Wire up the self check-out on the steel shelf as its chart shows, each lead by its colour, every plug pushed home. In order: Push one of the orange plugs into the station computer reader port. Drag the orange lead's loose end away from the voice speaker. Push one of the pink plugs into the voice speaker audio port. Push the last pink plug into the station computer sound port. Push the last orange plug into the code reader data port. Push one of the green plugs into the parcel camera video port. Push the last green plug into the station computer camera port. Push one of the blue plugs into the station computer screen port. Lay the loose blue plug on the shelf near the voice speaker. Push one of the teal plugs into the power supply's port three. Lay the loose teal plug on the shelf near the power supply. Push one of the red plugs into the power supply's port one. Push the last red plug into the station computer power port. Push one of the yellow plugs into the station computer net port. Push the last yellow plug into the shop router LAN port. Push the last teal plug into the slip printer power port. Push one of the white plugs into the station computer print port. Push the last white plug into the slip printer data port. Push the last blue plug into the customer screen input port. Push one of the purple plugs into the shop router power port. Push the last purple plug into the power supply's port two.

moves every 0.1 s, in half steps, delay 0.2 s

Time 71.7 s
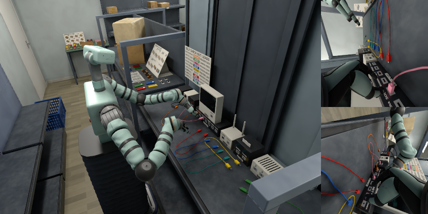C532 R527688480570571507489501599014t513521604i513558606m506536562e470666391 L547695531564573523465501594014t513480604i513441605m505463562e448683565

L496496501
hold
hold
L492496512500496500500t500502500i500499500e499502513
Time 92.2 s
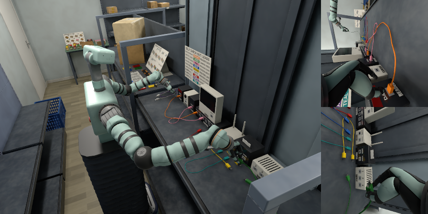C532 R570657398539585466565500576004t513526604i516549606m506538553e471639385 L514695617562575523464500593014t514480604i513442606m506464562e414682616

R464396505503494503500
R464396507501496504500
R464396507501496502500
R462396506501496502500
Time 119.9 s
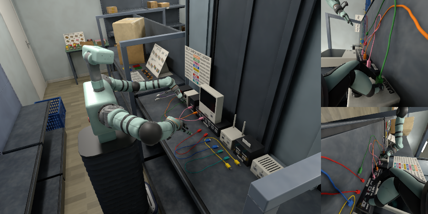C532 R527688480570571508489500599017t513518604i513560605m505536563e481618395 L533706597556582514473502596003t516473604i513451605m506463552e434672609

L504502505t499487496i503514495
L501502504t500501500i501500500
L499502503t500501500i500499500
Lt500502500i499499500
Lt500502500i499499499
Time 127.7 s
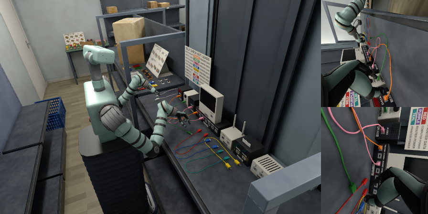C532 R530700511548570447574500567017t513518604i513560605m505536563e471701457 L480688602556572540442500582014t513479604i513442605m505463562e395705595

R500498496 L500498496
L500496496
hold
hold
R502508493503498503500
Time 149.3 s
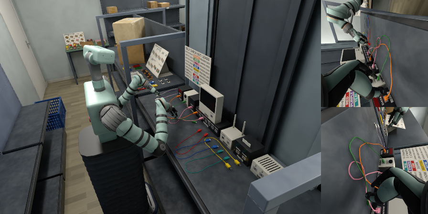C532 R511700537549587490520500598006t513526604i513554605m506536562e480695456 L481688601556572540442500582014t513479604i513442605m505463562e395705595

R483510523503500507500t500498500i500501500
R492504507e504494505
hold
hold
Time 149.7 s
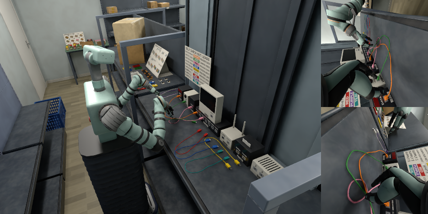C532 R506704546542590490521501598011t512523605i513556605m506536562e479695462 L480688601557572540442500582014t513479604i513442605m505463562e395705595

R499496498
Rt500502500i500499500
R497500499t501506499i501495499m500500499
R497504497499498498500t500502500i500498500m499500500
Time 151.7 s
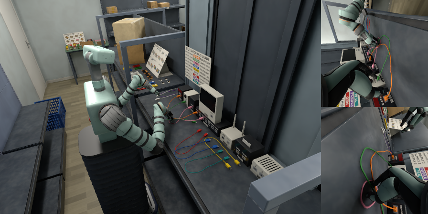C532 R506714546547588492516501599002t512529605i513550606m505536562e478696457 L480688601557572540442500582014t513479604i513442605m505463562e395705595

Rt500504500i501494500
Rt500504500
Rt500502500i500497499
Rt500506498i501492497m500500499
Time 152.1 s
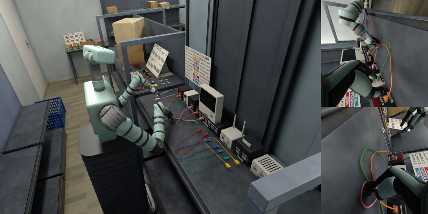C532 R506714546547588492516501599000t513533605i514544606m505536562e478696457 L480688601557572540442500582014t513479604i513442605m505463562e395705595

Rt501511496i502489496m500500497
Rt501513495i502488495
Rt501514495i502488495m500500497
Rm500500497
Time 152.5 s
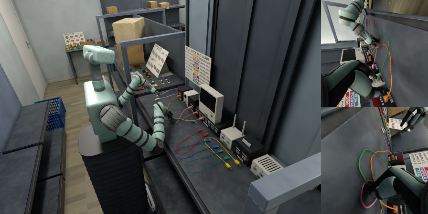C532 R506714546547588492516501599000t514534605i515541605m505537560e478696457 L480688601557572540442500582014t513479604i513442605m505463562e395705595

hold
Rm500500497
hold
R499496498t501516495i503487495m500500497
R506488498t501517494i503486494
R512478498500502500500m500500498
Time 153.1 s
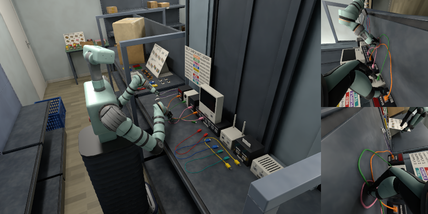C532 R506714546547588492516501599000t513533605i514541605m505537556e478696457 L480688601557572540442500582014t513479604i513442605m505463562e395705595

R519464495501504497500i503485493m500501498
R529450491500504496500
R535442491499504496500t501517494
R539440489499506496500
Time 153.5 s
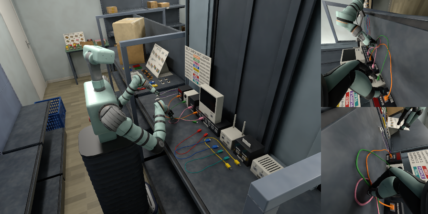C532 R509709545548587491518500598000t513534605i514541605m505537553e480694458 L480688601557572540442500582014t513479604i513442605m505463562e395705595

R538440488500506496500
R539440483500506496500
R538442481499506498500
R539442483499506498500
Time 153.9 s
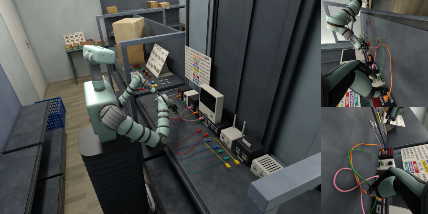C532 R518696543550586489522500598000t513535605i514542605m505538553e486688460 L481688601557572540442500582014t513479604i513442605m505463562e395705595

R537440484499506498500
R534436483499506498500
R528434483499508496500
R520432484499508496500
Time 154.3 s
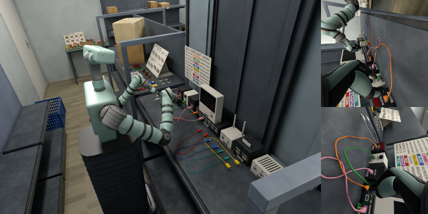C532 R528682539550585486526500596000t513535605i514542605m505538553e491681462 L481688601557572540442500582014t513479604i513442605m505463562e395705595

R509434479500508494500
R498440473499508492500
R488452464495508487500
R480468454494506483500
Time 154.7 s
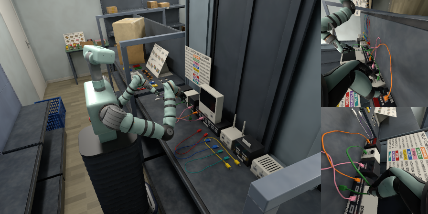C532 R531670536552583483532500595000t513535605i514542605m505538553e495675464 L481688601557572540442500582014t513479604i513442605m505463562e395705595

R474488448494504483500
R472504449494504485500
R477508462496504489500
R484508476495502493500
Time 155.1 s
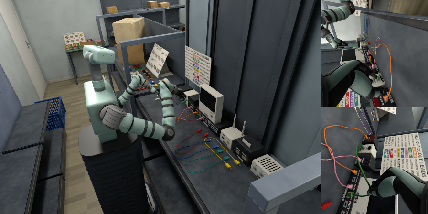C532 R527664526561576478535499594000t513535605i514542605m505538552e494678458 L480688601557572540443500582014t513479604i513442605m505463562e395705595

R491504488
hold
hold
hold
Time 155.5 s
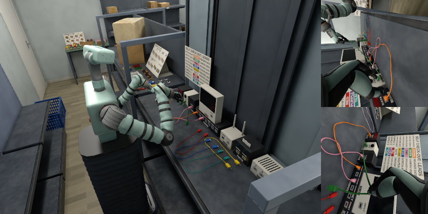C532 R524666522564573475536500593000t513535605i514542605m505538552e493680456 L480688601556572540442500582014t513479604i513442605m505463562e395705595

hold
hold
hold
hold
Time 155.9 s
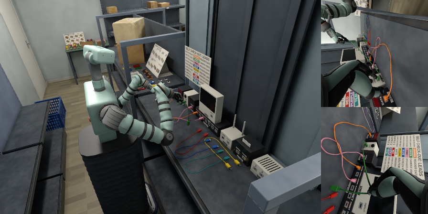C532 R524666522564573475536500593000t513535605i514542605m505538552e493680456 L480688601557572540442500582014t513479604i513442605m505463562e395705595

hold
hold
hold
hold
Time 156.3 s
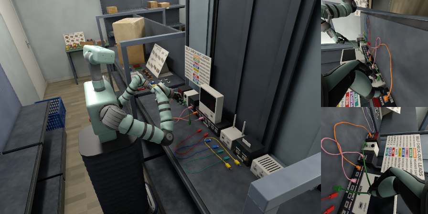C532 R524666522564573475536500593000t513535605i514542605m505538552e493680456 L480688601556572540442500582014t513479604i513442605m505463562e395705595

hold
hold
hold
hold
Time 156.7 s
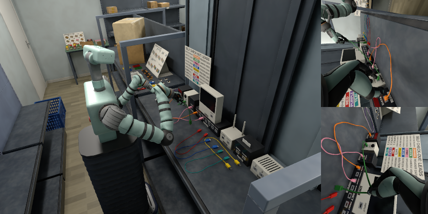C532 R524666522564573475536500593000t513535605i514542605m505538552e493680456 L480688601556572540442500582014t513479604i513442605m505463562e395705595

hold
hold
hold
hold
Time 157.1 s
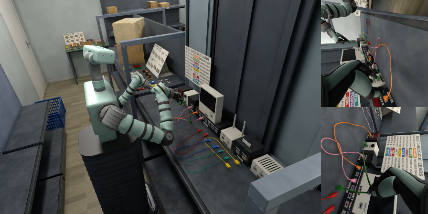C532 R524666522564573475536500593000t513535605i514542605m505538552e493680456 L480688601556572540442500582014t513479604i513442605m505463562e395705595

hold
R492502497
R485508495500502500500
R476518492500504500500
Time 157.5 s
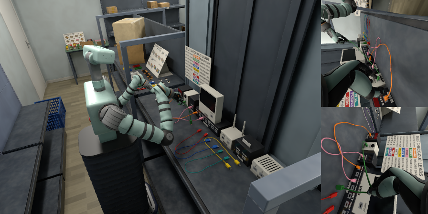C532 R524666522564573475536500593000t513535605i514542605m505538552e493680456 L480688601556572540442500582014t513479604i513442605m505463562e395705595

R469530491501506502500
R465536492501506504500
R466540494501506504500
R469546497501506504500
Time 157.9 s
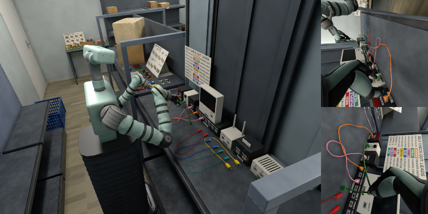C532 R519672520562573473539500592000t513535605i514542605m505538552e489686456 L480688601556572540443500582014t513479604i513442605m505463562e395705595

R471550498502506506500
R474550499502504506500
R473548502502504506500
R472548506502504506500
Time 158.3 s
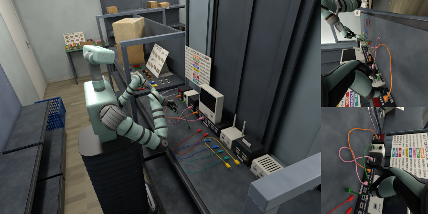C532 R512683520559576471543500590000t513535605i514542605m505538552e483692453 L480688601556572540443500582014t513479604i513442605m505463562e395705595

R471546509504502505500e487512488
R470544511504500505500e490510491
R471544513503500507500e486512497
R470542516503500507500e484514502
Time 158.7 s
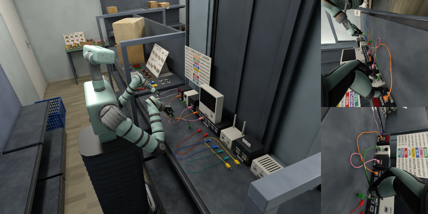C532 R505695522555579472545500589000t513535605i514542605m505538552e480695451 L480688601556572540442500582014t513479604i513442605m505463562e395705595

R466538517504500505500e482512505
R465538515503500503500e484512502
R469536514504500505500e485510501
R473536513502500506500e488508502
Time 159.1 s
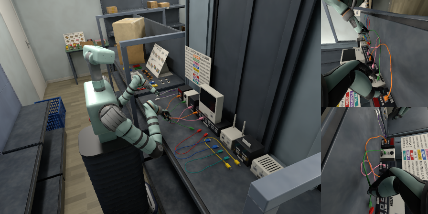C532 R499704526552581473546500589000t513535605i514542605m505538552e476698452 L481688601556572540442500582014t513479604i513442605m505463562e395705595

R475536512501500504500
R480526510
R487516505501500502500
hold
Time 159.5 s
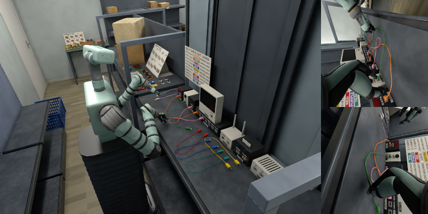C532 R493712529550583474546500589000t513535605i514542605m505538552e473700452 L480688601556572540442500582014t513479604i513442605m505463562e395705595

hold
hold
Rt501514495i502487495m500500501
Rt501502498i501499499m500499504
Rt500489499i498515501m500498507
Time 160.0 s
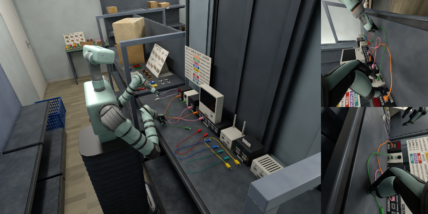C532 R492714530549583474546501589000t513535605i515542605m505538553e473701452 L480688601557572540442500582014t513479604i513442605m505463562e395705595

Rt500484500i498520501m500500506
Rt500482500i497520500m500500505
Rt500490500i499509499m500500502
Ri499502499m500500503
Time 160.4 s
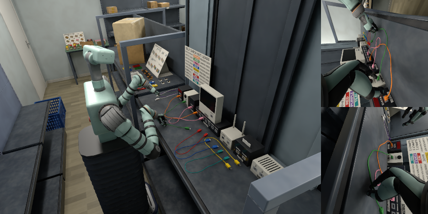C532 R492714530549583474546501589008t513525605i514555606m505536559e473701452 L480688601557572540442500582014t513479604i513442605m505463562e395705595

hold
hold
hold
hold
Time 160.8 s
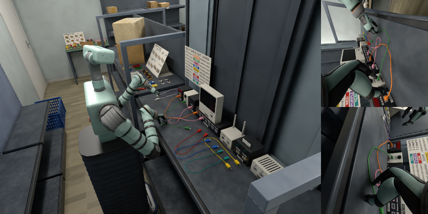C532 R492714530549583474546501589018t513518604i513561605m505537562e473701452 L480688601557572540442500582014t513479604i513442605m505463562e395705595

R497494499
R497482497
R497464497
R505454496499498498500
R518456491498498494500
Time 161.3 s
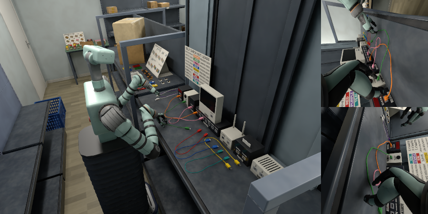C532 R492710530549583474546500589018t513518604i513561605m505537562e472701454 L480688601556572540442500582014t513479604i513442605m505463562e395705595

R533466485497496493500e529480491
R548476480496494489500e544470475
R552484478495494487500e542468469
R542488482496496489500e531474473
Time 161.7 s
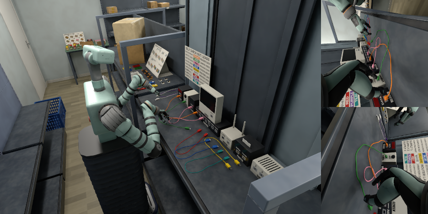C532 R499703527554580474543500590018t513518604i513561605m505537562e477697452 L480688602557572540443500582014t513479604i513442605m505463562e395705595

R526490490497498493500
R509496495
hold
hold
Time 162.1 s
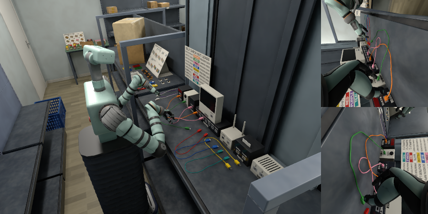C532 R506701525559576473541500591018t513518604i513561605m505537562e482693448 L481688601556572540442500582014t513479604i513442605m505463562e395705595

hold
Re483516506
R498496501e447544518
R497498499e419560529
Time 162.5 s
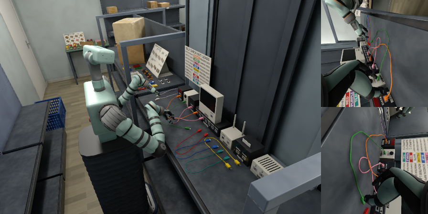C532 R506701525559576473541500591018t513518604i513561605m505537562e480695449 L481688601556572540442500582014t513479604i513442605m505463562e395705595

Re410556534
Re409548541
Re408536546
Re437522532
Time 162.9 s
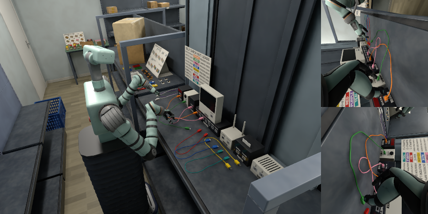C532 R506701525559576473541500591018t513518604i513561605m505537562e462707456 L480688601557572540442500582014t513479604i513442605m505463562e395705595

hold
hold
hold
hold
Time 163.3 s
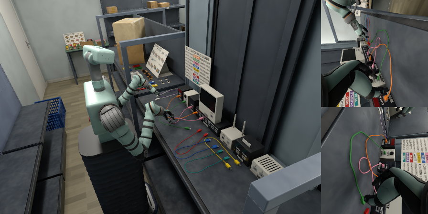C532 R506701525559576473541500591018t513518604i513561605m505537562e454709460 L480688602556572540442500582014t513479604i513442605m505463562e395705595

R509492495
R523488493499504498500e525490497
R543486490498510494500e551480489
R559488486495512493500e569470480
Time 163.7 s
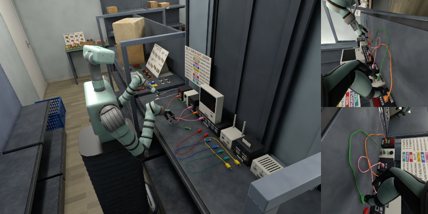C532 R510700525559575471543500590018t513518604i513561605m505537562e456708460 L480688601557572540442500582014t513479604i513442605m505463562e395705595

R566494483495514493500e575464473
R565500486497514493500e561468479
R549502488498510494500e536480488
R529502491499506496500
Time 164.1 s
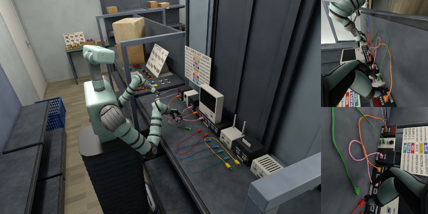C532 R524700522560571463552501585018t513518604i513561605m505537562e471701456 L481688601556572540442500582014t513479604i513442605m505463562e395705595

R511500496
hold
hold
hold
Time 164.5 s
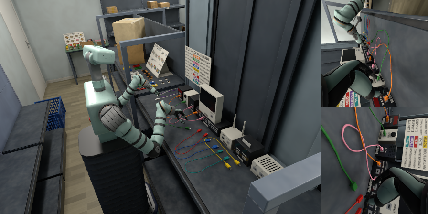C532 R527700521560570461554501584018t513518604i513561605m505537562e473700455 L480688601557572540442500582014t513479604i513442605m505463562e395705595

R502510495503494503500
R506522493504488505500
R511534489505482509500
R515542488506478511500
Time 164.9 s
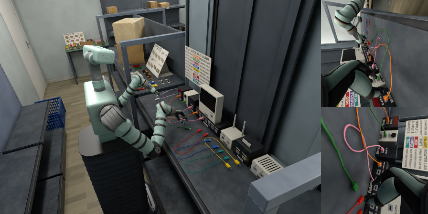C532 R528703521560572465550500587018t513518604i513561605m505537562e474700452 L480688601557572540443500582014t513479604i513442605m505463562e395705595

R510542492505482507500
R505536496503490503500
R499524498501494502500
R497514497501498502500
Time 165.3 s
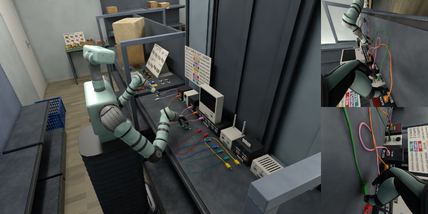C532 R530712520560576474539500592018t513518604i513561605m505537562e475699443 L481688601556572540443500582014t513479604i513442605m505463562e395705595

R497506499
R497500499
hold
Rt500502500i500498500
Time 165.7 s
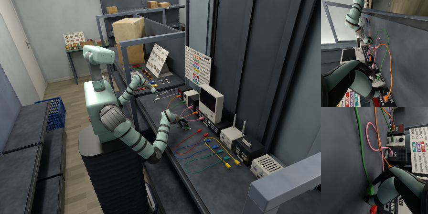C532 R530715520560576475539500592018t513518604i513560605m505537562e475699442 L480688601556572540442500582014t513479604i513442605m505463562e395705595

Rt500505500i500496500
Ri500496500
Rt500504500i500496500
Rt500504500i500496500
Ri500496500
Rt500503500i500496500
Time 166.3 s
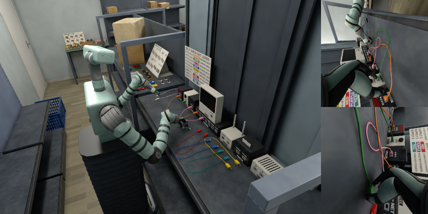C532 R530715520560576475539500592010t513523604i513556605m505537562e475699442 L480688601556572540442500582014t513479604i513442605m505463562e395705595

Rt499504500i500496500
Ri500495500
Rt499500500i500499500
Rt501506498i501494498m500500499
Rt502512496i502488496m500500497
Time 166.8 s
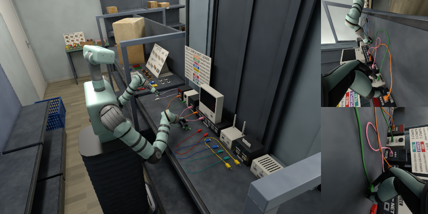C532 R530715520560576475539500592006t512526605i513552606m505537562e475699442 L480688601556572540442500582014t513479604i513442605m505463562e395705595

Rt502516494i503485494
Rm500500497
Rt502515495i503485494m500500497
hold
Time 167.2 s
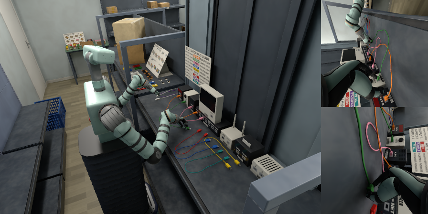C532 R530715520560576475539500592003t513528604i514551605m506537560e475699442 L480688601556572540442500582014t513479604i513442605m505463562e395705595

Rm500500497
Ri501485494
hold
Rt502515495m500500498
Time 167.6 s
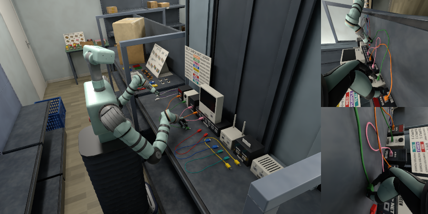C532 R530715520560576475539500592003t513528604i515551605m506537557e475699442 L480688601557572540442500582014t513479604i513442605m505463562e395705595

hold
hold
R500488500m500501498
R500480500500496500500
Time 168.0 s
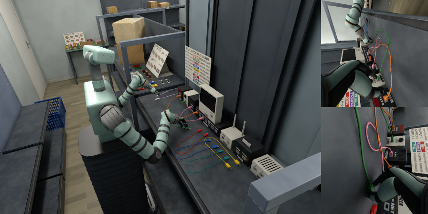C532 R530715520560576475539500592003t513528604i513551605m506537555e475699442 L480688601556572540442500582014t513479604i513442605m505463562e395705595

R501468504500490500500
R504458509500482500500
R506454515500474500500
R510454520500468500500
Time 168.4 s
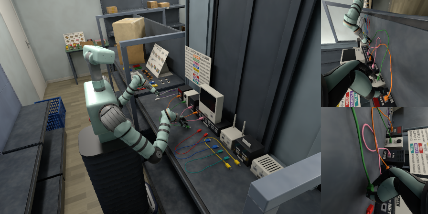C532 R531709521561576480531500595004t513528604i513551605m506538553e478696442 L480688601557572540442500582014t513479604i513442605m505463562e395705595

R514462525500466500500
R515470528500466500500
R518476530500466500500
R520482531502464499500
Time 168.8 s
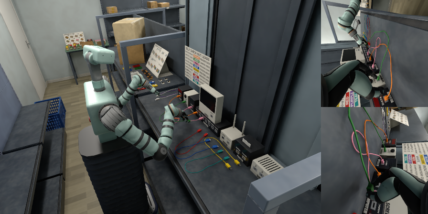C532 R533701526565576493510501599004t513528604i513551605m506538553e486688441 L481688601557572540442500582014t513479604i513442605m505463562e395705595

R522490530502464499500
R522494530500466500500
R523498526501468502500
R522500519501472502500
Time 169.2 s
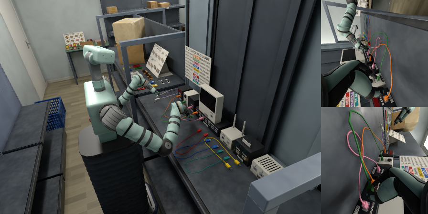C532 R538699534564576510484501599004t513528604i513551605m506538553e493681442 L481688601556572540442500582014t513479604i513442605m505463562e395705595

R518498514502480499500
R512498508502488499500
R505498502
hold
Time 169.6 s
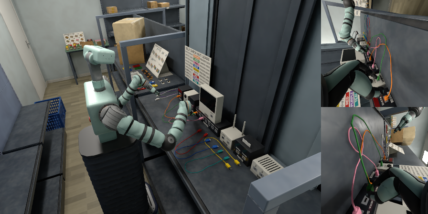C532 R543699539561576522466500594004t513528604i513551605m506538553e495677445 L481688601556572540442500582014t513479604i513442605m505463562e395705595

hold
R504508500500498500500
R513520506497498499500
R518526508496500500500
